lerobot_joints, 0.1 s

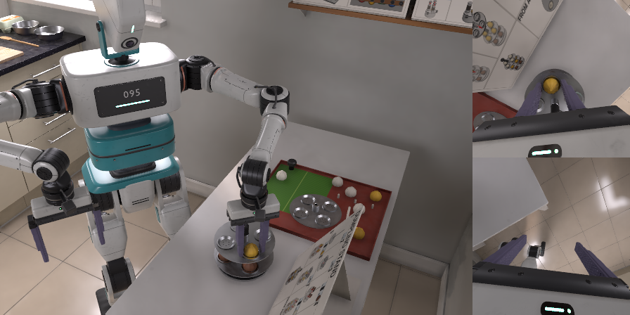R joints 111 55 -115 116 -82 78 -124, 409 -251 938, 0 0 -100, 1 -100 0, 128. L joints 89 28 -98 71 -88 82 33, 565 184 887, 0 0 -100, -17 -98 0, 51. Torso joints 368. Base. Camera 1292 -236 1758, -74 37 -56, 44 90 2
{"right_j1.pos": 111.4, "right_j2.pos": 55.5, "right_j3.pos": -115.1, "right_j4.pos": 115.5, "right_j5.pos": -82.1, "right_j6.pos": 78.5, "right_j7.pos": -123.9, "right_grip.pos": 100, "left_j1.pos": 89.3, "left_j2.pos": 28.3, "left_j3.pos": -97.9, "left_j4.pos": 71.1, "left_j5.pos": -88.0, "left_j6.pos": 82.0, "left_j7.pos": 32.7, "left_grip.pos": 40, "t1.pos": 368.3, "forward.pos": 0.0, "left.pos": 0.0, "turn_left.pos": 0.0}

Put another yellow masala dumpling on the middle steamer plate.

{"right_j1.pos": 111.4, "right_j2.pos": 55.5, "right_j3.pos": -115.1, "right_j4.pos": 115.6, "right_j5.pos": -82.1, "right_j6.pos": 78.5, "right_j7.pos": -123.9, "right_grip.pos": 100, "left_j1.pos": 89.9, "left_j2.pos": 28.5, "left_j3.pos": -97.7, "left_j4.pos": 71.7, "left_j5.pos": -87.7, "left_j6.pos": 82.5, "left_j7.pos": 33.0, "left_grip.pos": 40, "t1.pos": 368.3, "forward.pos": -0.2, "left.pos": 0.0, "turn_left.pos": 0.0}
